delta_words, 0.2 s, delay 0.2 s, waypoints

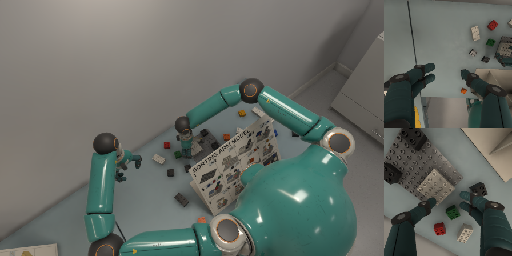R -111 1068 511, 0 100 0, -16 0 -99, 45, tips 0 -32 146, 12 30 147, -12 31 147. L -323 868 333, 0 100 0, 81 0 59, 49, tips 0 34 145, 12 -32 146, -12 -32 146. Base. Camera 1932, -8 86 51, 100 9 0

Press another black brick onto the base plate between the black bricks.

R left 8 up 3 near 47 ccw 16 close 1t500500500i500500500m500500500 L right 0 tipaway 0 close 1t500500500i500500500m500500500 B499500500
